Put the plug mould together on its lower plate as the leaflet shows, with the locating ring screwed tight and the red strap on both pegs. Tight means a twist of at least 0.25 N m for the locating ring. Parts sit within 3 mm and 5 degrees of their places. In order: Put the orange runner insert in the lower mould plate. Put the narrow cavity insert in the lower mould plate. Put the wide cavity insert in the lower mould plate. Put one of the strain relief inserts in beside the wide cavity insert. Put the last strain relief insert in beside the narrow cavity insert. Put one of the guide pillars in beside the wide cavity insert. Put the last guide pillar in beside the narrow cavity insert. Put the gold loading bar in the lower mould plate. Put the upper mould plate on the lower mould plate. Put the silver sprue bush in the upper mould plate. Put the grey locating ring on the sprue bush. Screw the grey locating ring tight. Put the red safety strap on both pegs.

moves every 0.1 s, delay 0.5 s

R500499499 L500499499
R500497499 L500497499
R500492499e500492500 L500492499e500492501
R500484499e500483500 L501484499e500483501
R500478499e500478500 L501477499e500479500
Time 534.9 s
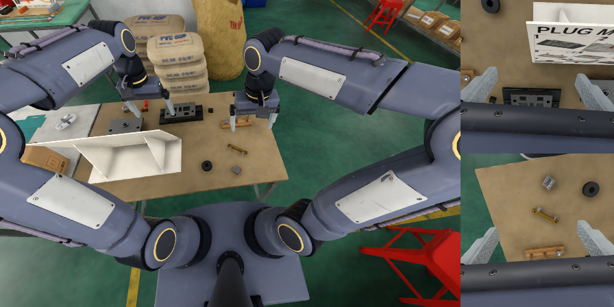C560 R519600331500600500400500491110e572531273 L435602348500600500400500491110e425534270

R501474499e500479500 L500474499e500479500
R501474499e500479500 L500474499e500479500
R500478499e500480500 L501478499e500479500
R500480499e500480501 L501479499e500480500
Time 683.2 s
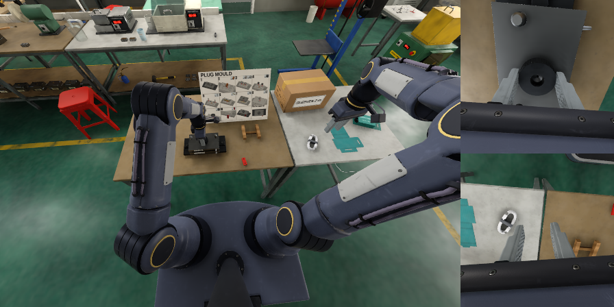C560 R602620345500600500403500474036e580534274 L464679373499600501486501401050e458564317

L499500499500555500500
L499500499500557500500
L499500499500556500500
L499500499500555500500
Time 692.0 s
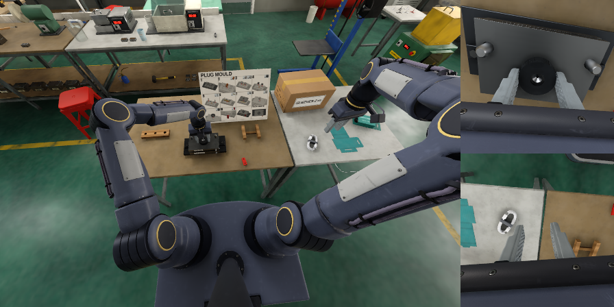C560 R602620345500600500403500474036e580534274 L464680372500600499599500512050e420581321

hold
hold
hold
L500500498501496500500
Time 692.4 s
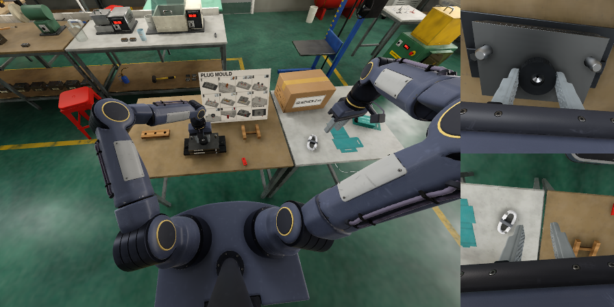C560 R602620345500600500403500474036e580534274 L464680373500600499599500511050e420581322

L500499498500476500500
L500498498500454500500
L501498499500445500500
L500499499500444500500e509493500
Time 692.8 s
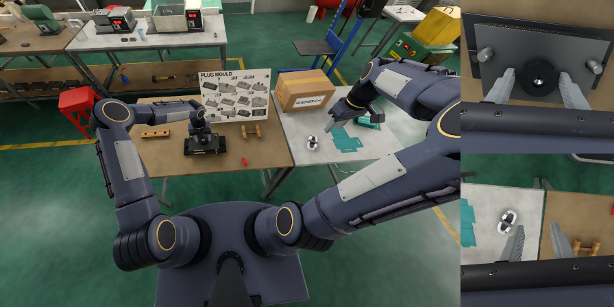C560 R602620345500600500403500474036e580534274 L463680373500600499599500512062e420581321

L500499499500442500500
L499500498500443500500
L500499499500444500500
L500499499500443500500
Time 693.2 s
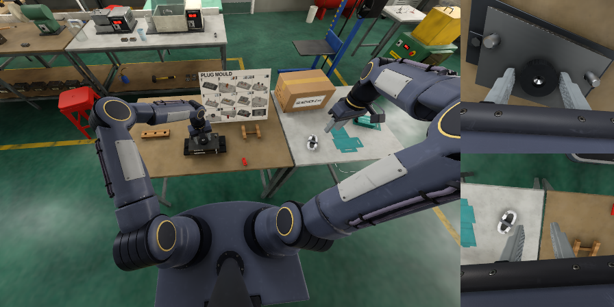C560 R602620345500600500403500474036e580534274 L463680373500600500584500555062e423577321

L500499500500442500500
L500499499500443500500
L499499499500443500500
L499499499500444500500
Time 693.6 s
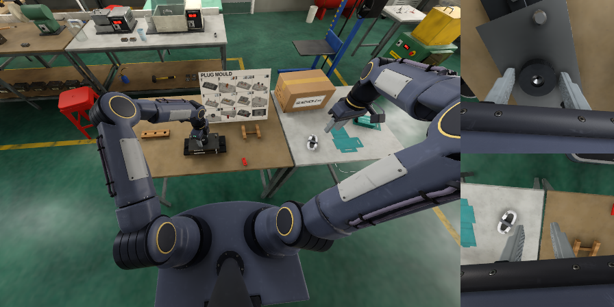C560 R602620345500600500403500474036e580534274 L464680372500600500501500600062e428573321

L499499500500444499500
L500499500500443500500
L500499499500443500500
L500499499500444500500
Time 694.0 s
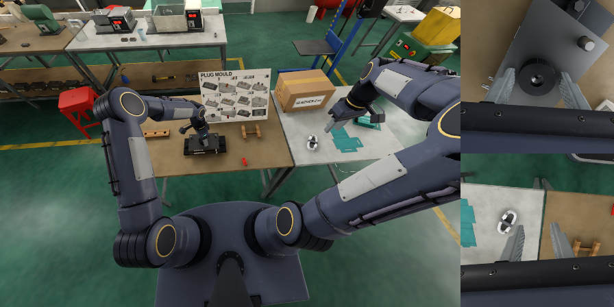C560 R602620345500600500403500474036e580534274 L464680373500600500423500564062e436569320

L499500499500444500500
L499500499500444500500
L499500498500443500500
L499499498500444500500e517499498
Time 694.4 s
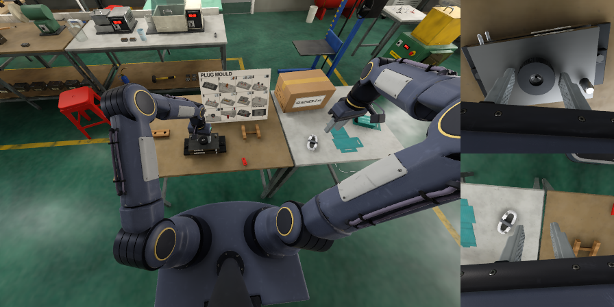C560 R602620345500600500403500474036e580534274 L464679373500600500401500483062e444566319

L499499498501444500500
L499499499501444500500
L500499499500445500500
L500500499500448500500
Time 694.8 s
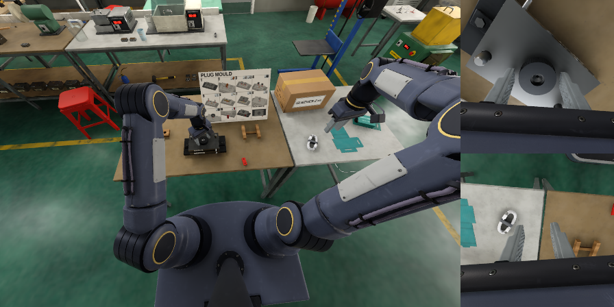C560 R602620345500600500403500474036e580534274 L464680373500600500450500414062e453565319

L499500499500468500500
L499499499500489500500
L499499499
hold
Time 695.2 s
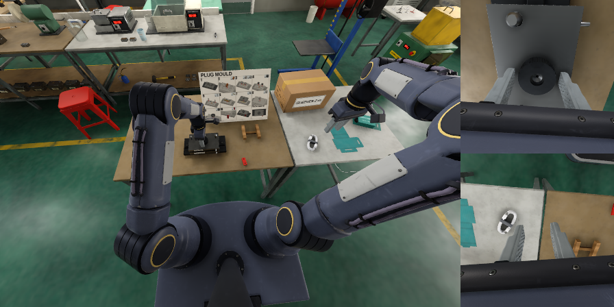C560 R602620345500600500403500474036e580534274 L463679373500600500533500406062e462565317

hold
hold
hold
hold
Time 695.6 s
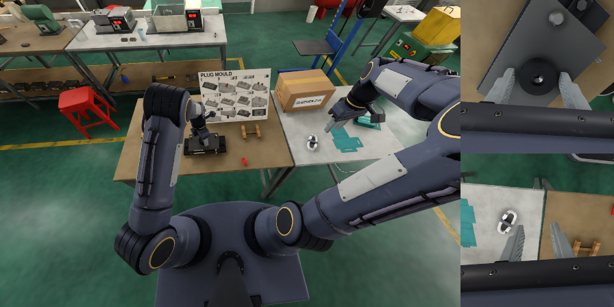C560 R602620345500600500403500474036e580534274 L463679373499600500559501419062e466565317

hold
L499500499500500499479
hold
L499499499
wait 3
L499499499501513500500
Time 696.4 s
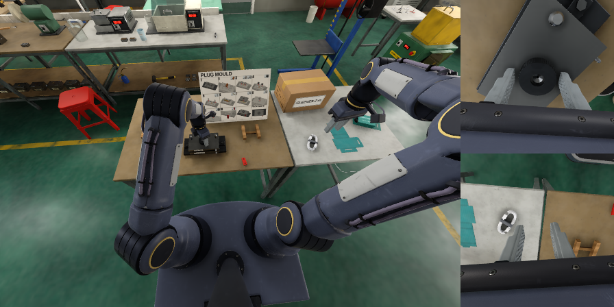C560 R602620345500600500403500474036e580534274 L463680373500600500559500419062e465565317

L499500499501536500500
L499500499500550501500
L499500499501554500500
L499500498501556500500
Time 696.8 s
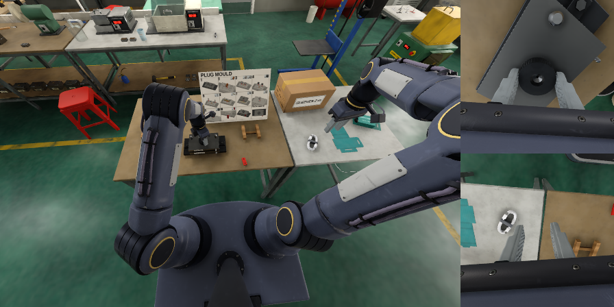C560 R602620345500600500403500474036e580534274 L463680373500600500559500419050e465565317

L499500498501556500500
L499500498500555500500
L499500498500555499500
L499500498500556499500e475505503
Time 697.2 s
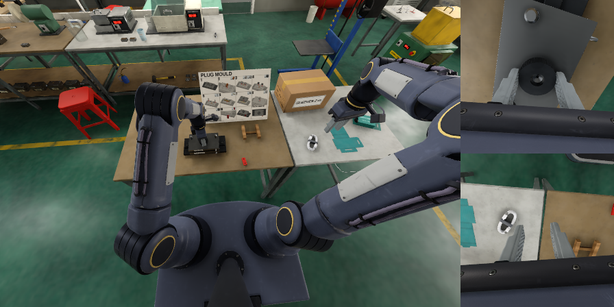C560 R602620345500600500403500474036e580534274 L463680373500600500506500400050e458564318

L499500498500556499500
L499499498500556499500
L499499498500556500500
L498500498500556500500
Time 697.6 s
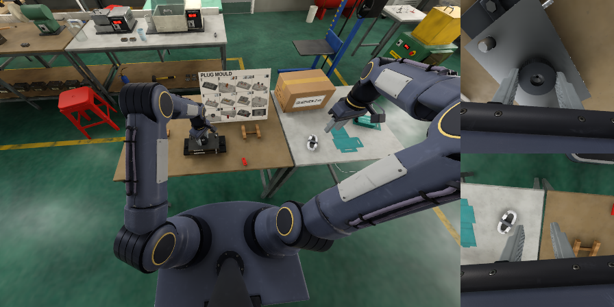C560 R602620345500600500403500474036e580534274 L463680373499600501429500430050e449565319

L498500498500555500500
L498500498500555500500
L498500498500556500500
L498500498500556500500
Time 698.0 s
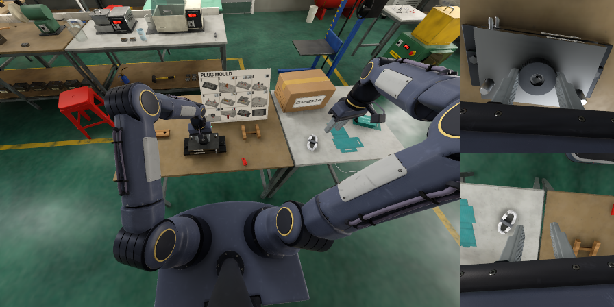C560 R602620345500600500403500474036e580534274 L464680373500600501400500508050e440567319

L498500498500555500500
L498500498500555501500
L498500498500556501500
L498500498500556500500e484513501
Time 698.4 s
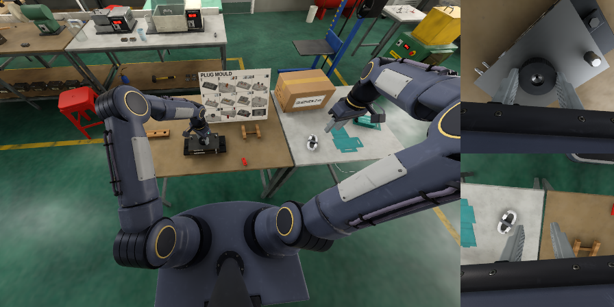C560 R602620345500600500403500474036e580534274 L464680373501600501450500587050e433571320

L497500498500555500500
L497500499500543500500
L497500499500521500500
L498500499
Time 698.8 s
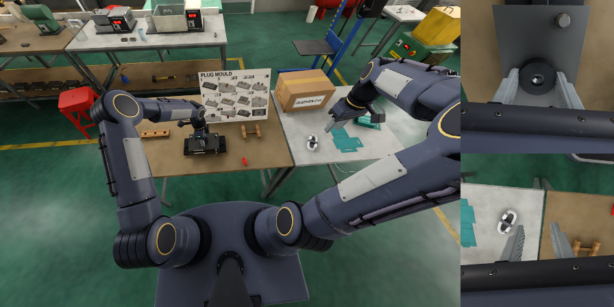C560 R602620345500600500403500474036e580534274 L464680372501600500522500598050e427575321

hold
hold
L498499499501506500500
L498499499501510500500
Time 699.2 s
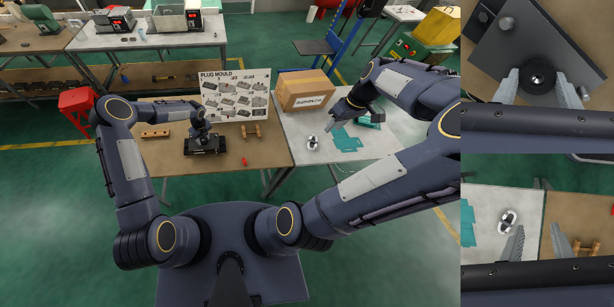C560 R602620345500600500403500474036e580534274 L464680372501600499579500562050e422578321

L498499499500507500500
L499499498500503500500
hold
hold
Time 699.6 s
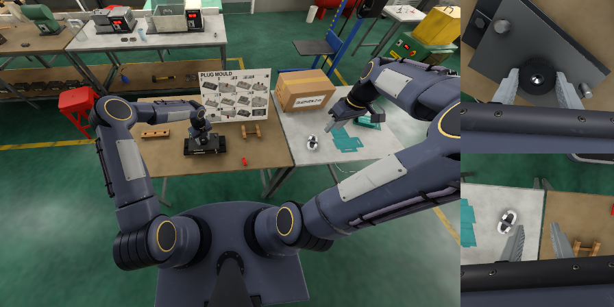C560 R602620345500600500403500474036e580534274 L464680372500600500583500556050e422578321

L499499498500506500500
L499499498500510500500
L499499498500507500500
L499499498500503500500
hold
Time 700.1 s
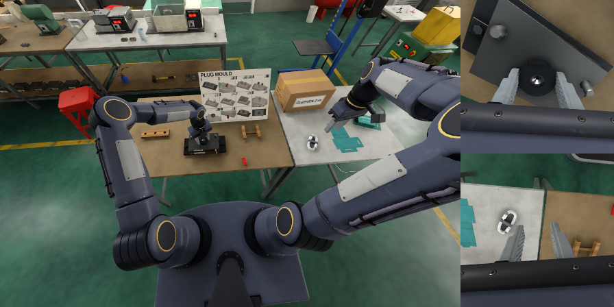C560 R602620345500600500403500474036e580534274 L464680373500600500585500553050e422579321

hold
L499499498500505500500
L499499498500510500500
hold
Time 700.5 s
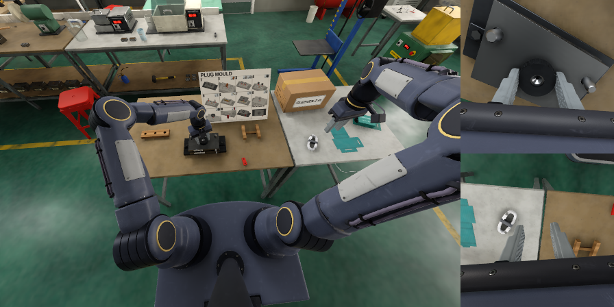C560 R602620345500600500403500474036e580534274 L464680373500600500589500546049e421579321

hold
L499499498500501500500
hold
hold
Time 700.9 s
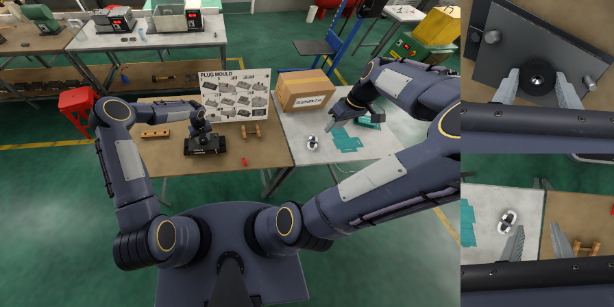C560 R602620345500600500403500474036e580534274 L464680373500600500592500539048e421579321

L499499498500523500500
L499499498500542500500
L499499498500532500500
hold
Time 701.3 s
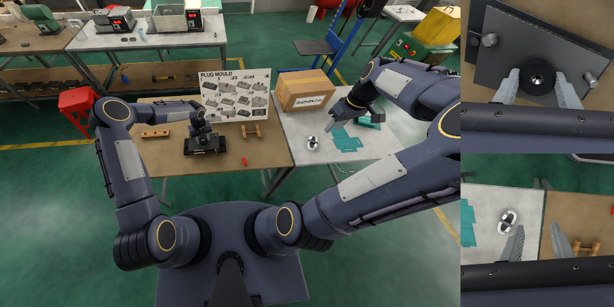C560 R602620345500600500403500474036e580534274 L464680372500600500593500537048e421579321

hold
hold
L499500498500503500514
hold
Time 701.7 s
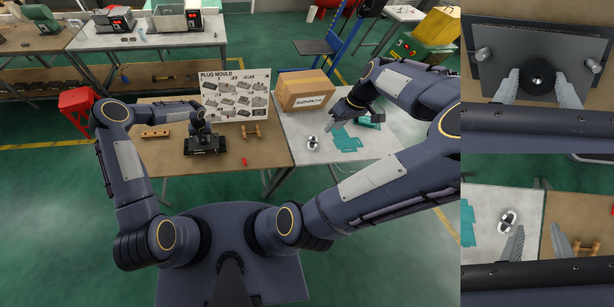C560 R602620345500600500403500474036e580534274 L464680372500600500600500500050e419581321

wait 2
L500499499
hold
R494504499498500500500 L499492499
R483512499496500499500 L498480498500499500500
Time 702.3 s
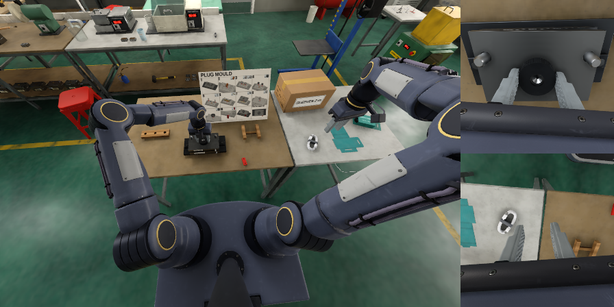C560 R602620345500600500403500474036e580534274 L463680372500600500600500497064e419581321

R471521500493500498500 L490471494500495500500
R463528500490500497500 L478468487500489500500e482478480
R460530500489500497500 L468470481500485500500
R457531499489500497500 L463472478500482500500
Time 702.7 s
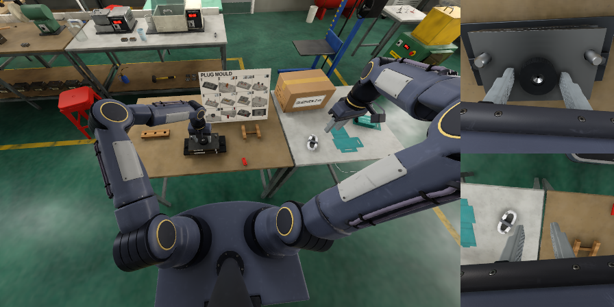C560 R601621345500600499403499474036e580535275 L463678372500600500600500496063e419580321

R457531499489500497500 L461473477500480500500
R458532498489500497500 L460475476499480499500
R459533498489500497500 L460476476499481499500
R461532499490500497500 L461477476500481500500
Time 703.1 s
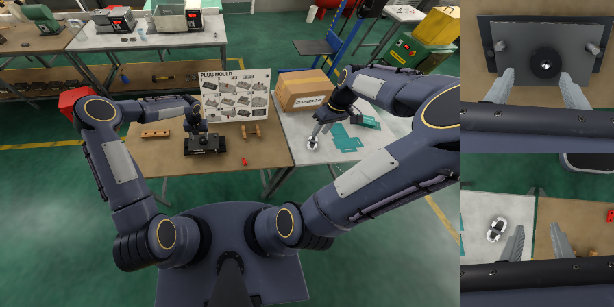C560 R586632345504599485403500474036e578537285 L455666367500600500599500510063e412571312

R462532500490500497500 L462476476500481500500
R462533502489500498500 L463475476499481500500
R461532502489500498500 L463475476499481500500
R461532500489500497500 L462475476499481500500
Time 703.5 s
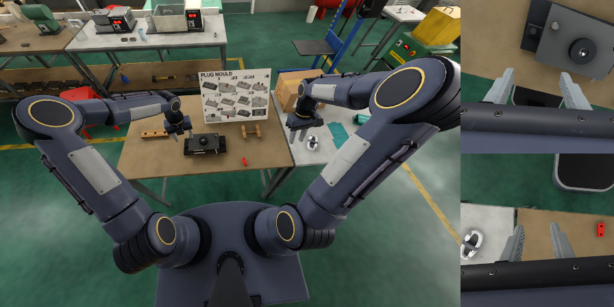C560 R570645345508595470403500474036e571543302 L440656359501600500593499536063e404559296

R460531498490500497500 L461476475500481500500
R459529500490500498500 L461477476500481501500
R459529500489501498500 L461476475499481501500
R461530500490500497500 L463476475499481500500
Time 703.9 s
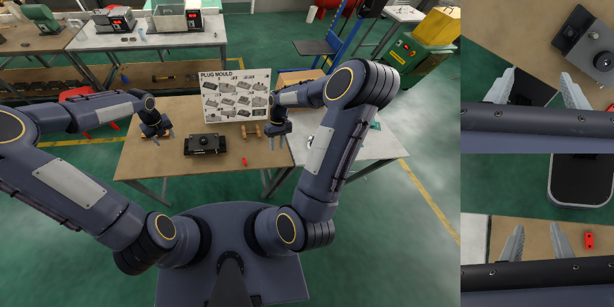C560 R553660346512588454403500474036e560555320 L423645348501600500579499562063e402549279

R467530500492500498500 L462475474500480500500
R480527500495500499500 L461476476500481500500
R492519500 L466479479500484500500
R499509500 L473483484500487500500
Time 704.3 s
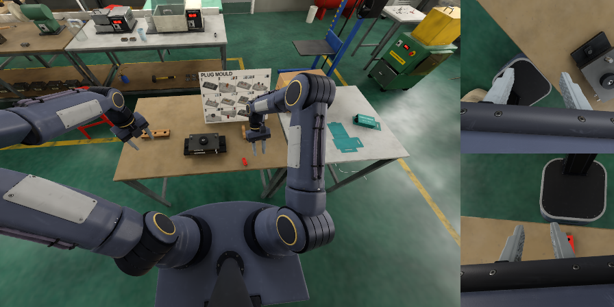C560 R535673346516579440403500474036e547573333 L406635338500600501557499582063e405542265

L483489490499491500500
R501499499500500500500 L494495495
hold
L501500499500500501500
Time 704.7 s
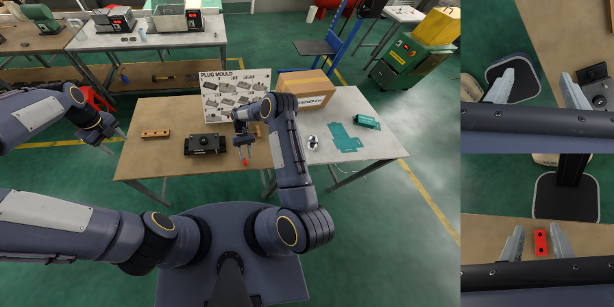C560 R523686346519571432403500474036e538589338 L389625327500600501531499595063e410538256

hold
hold
hold
L502499499
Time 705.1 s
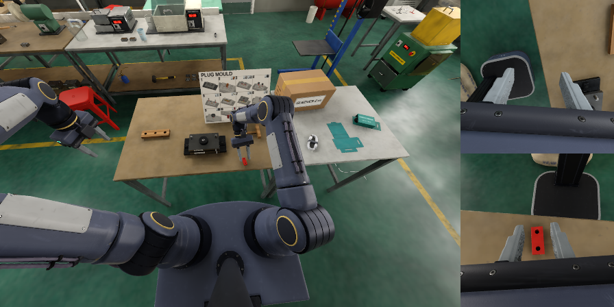C560 R522687346519571432403500474036e538589338 L382621324501600500521500598063e411537255

R503500499 L503499499
hold
hold
hold
R501507500
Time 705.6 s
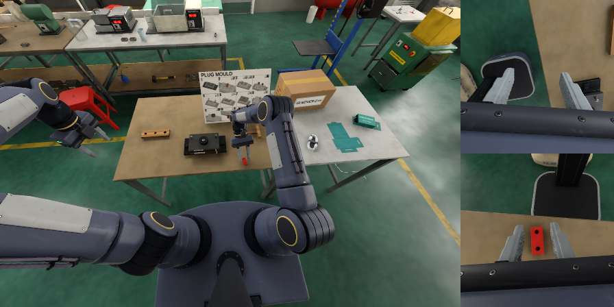C560 R522687346519571432403500474036e538589338 L383621324500600500521500598063e411537255

R501515500
R502518499
R501515499
R501508500
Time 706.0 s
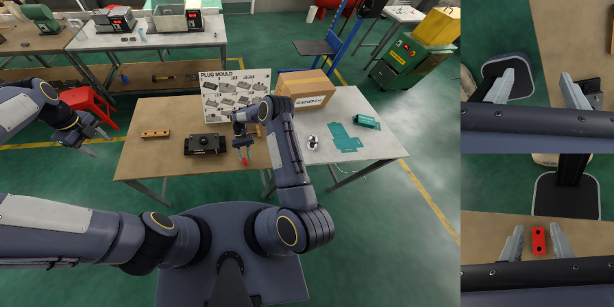C560 R523687346519571432403500474036e538589338 L383621324500600500521500598063e411537255

hold
hold
hold
R501500499500501501475
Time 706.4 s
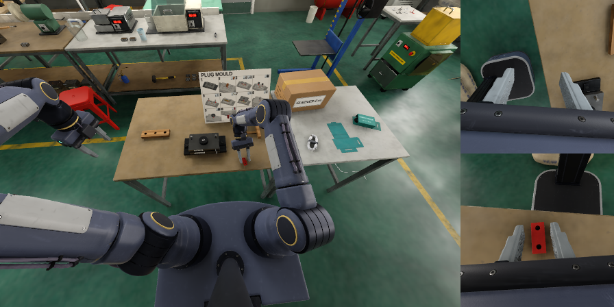C560 R523694346519571432403500474036e537595339 L383621324500600500521500598063e411537255

hold
R501499499500500500500
hold
hold
hold
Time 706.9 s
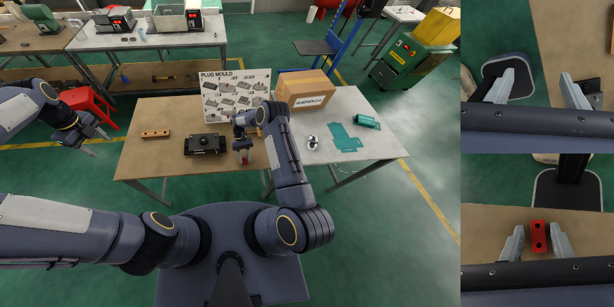C560 R523695346518571432403500475036e538595340 L383621324500600500521500598063e411537255

Re495501500
Re485498497
Re479497495 L501499499
Re478499495
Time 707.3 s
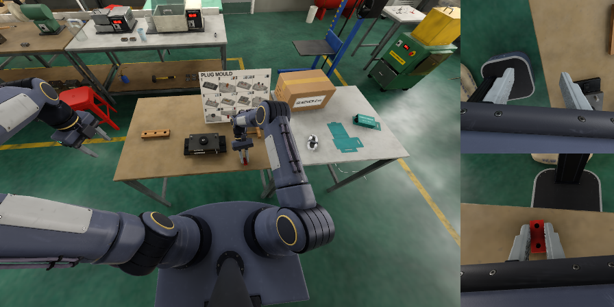C560 R523695346518571432403500475019e538595340 L383621324500600500521500598063e411537255

Re478500494
Re477502494
R500491499e485495494
R501476500e494483494
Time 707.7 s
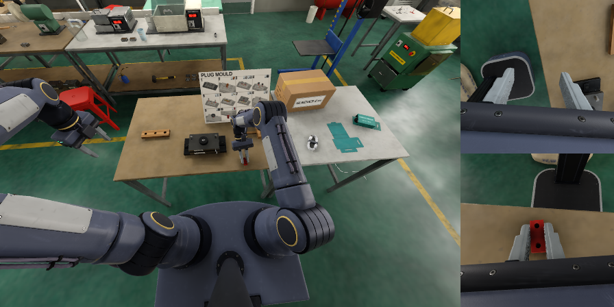C560 R523695346518571432403500475019e532594338 L383621324500600500521500598063e411537255

R502462500
R502450500
R497448501504500501500
R489450503512501503500
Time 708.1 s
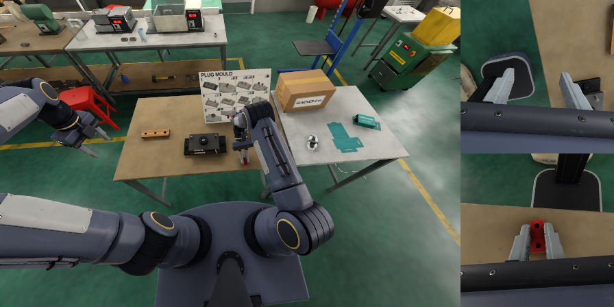C560 R523693346518571432403500475019e524593336 L383621324500600500521500598063e411537255

R480463506521503505500
R471477512530504507500
R467490515535503508500
R465497516537503508500e490466460
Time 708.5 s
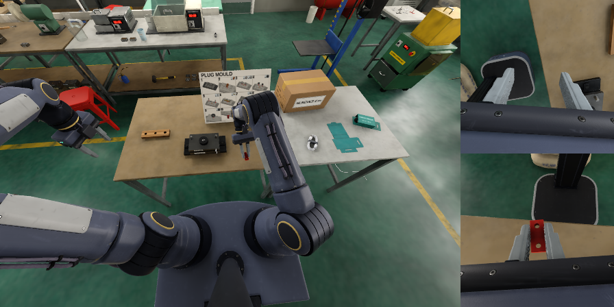C560 R522671347517575436403500475019e525577330 L383621324500600500521500598063e411537255

R466499516537504507500
R466499516537505507500
R467498515537504506500
R466497513538504505500
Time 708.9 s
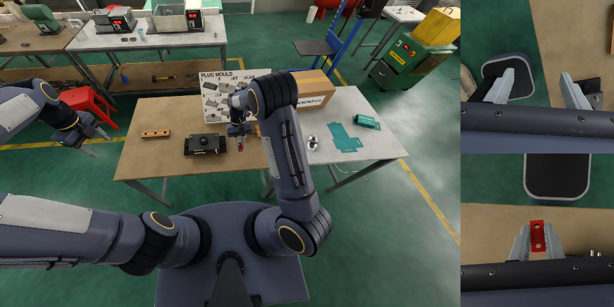C560 R509663353505597476402500480019e525555315 L383621324500600500521500598063e411537255

R468496505537504505500
R470495495537504504500
R480500482528503503500
R494510469514501501500
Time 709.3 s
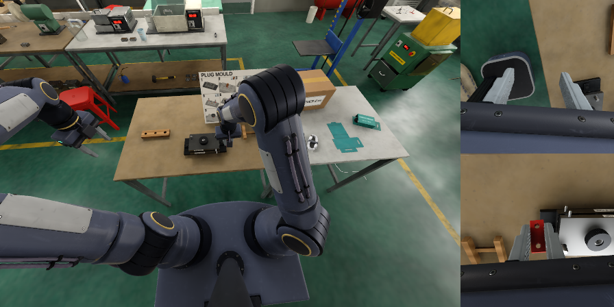C560 R495663359496597524401500486019e515546297 L383621324500600500521500598063e411537255

R504523471504500500500
R503533483
R501539492
R499538498
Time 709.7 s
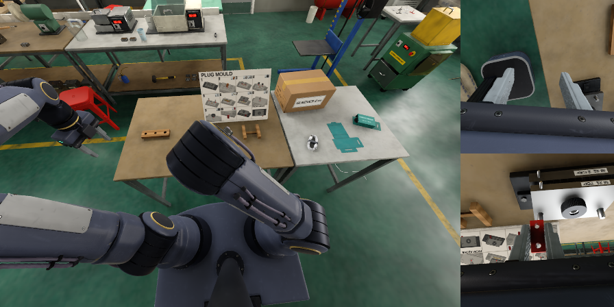C560 R483662357494573568400499491019e487557269 L383621324500600500521500598063e411537255

R500536502
R500530507
R500521511
R500509512
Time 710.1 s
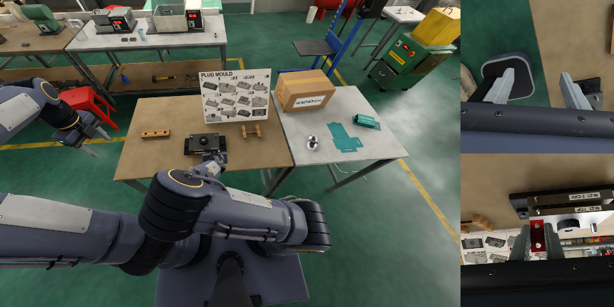C560 R483675349494571570400500491019e478569263 L383621325500600500521500598063e411537255

R500500509
R501498504
hold
hold
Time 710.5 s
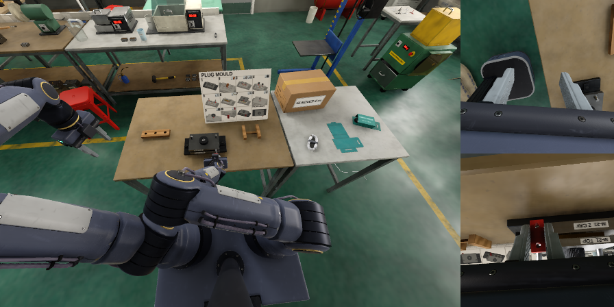C560 R483688352494571570400500491019e473581270 L383621325500600500521500598063e411537255

R501499500501500500500
R501499502501500499500
R501499504501500498500
R501499504
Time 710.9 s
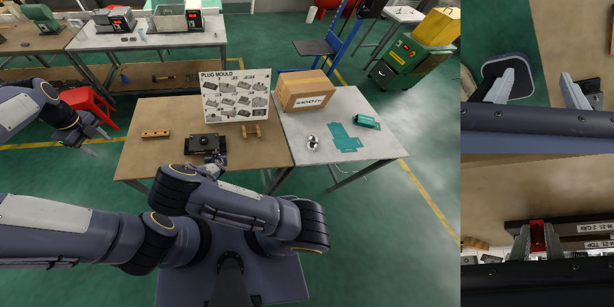C560 R483689355494571570400500491019e473581273 L383621324500600500521500598063e411537255

R501499504
R501499504
R501499504
R501499504500500502500
R501499505500500503500
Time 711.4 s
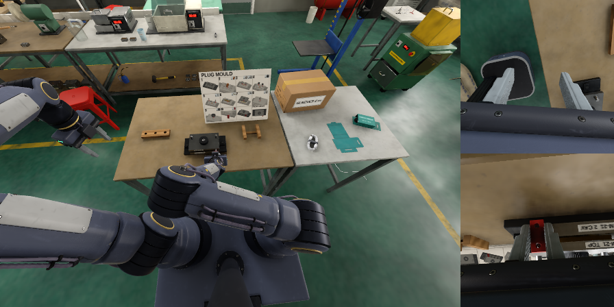C560 R483689356495570571400502491019e473583272 L383621325500600500521500598063e411537255

R501500505500500504500
R501499505500500504500
hold
R501499501
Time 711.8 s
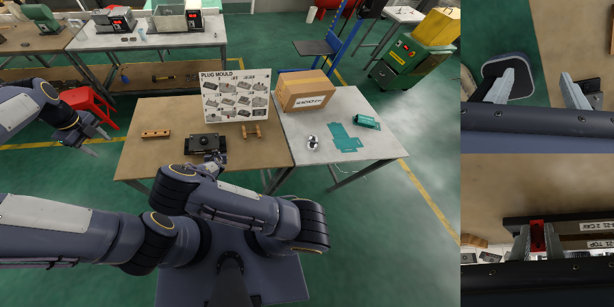C560 R483689358494570571400501491019e474582275 L383621325500600500521500598063e411537255

hold
hold
R501499501500500500521
hold
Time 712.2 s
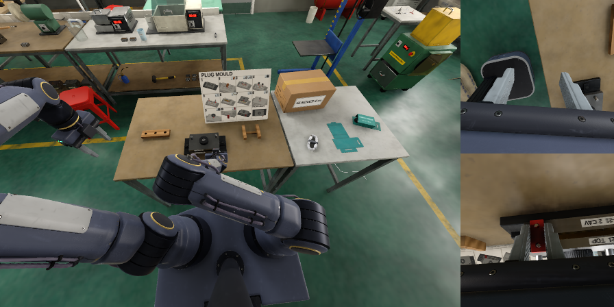C560 R483689360491571570401497491019e476580280 L383621325500600500521500598063e411537255

hold
hold
hold
hold
hold
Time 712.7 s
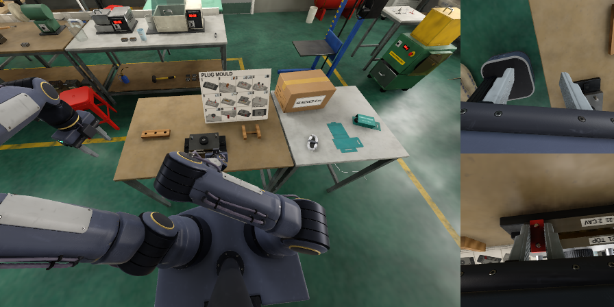C560 R483689360491571570401497490019e476580280 L383621325500600500521500598063e411537256

hold
R501498493
R502495482
R504486475
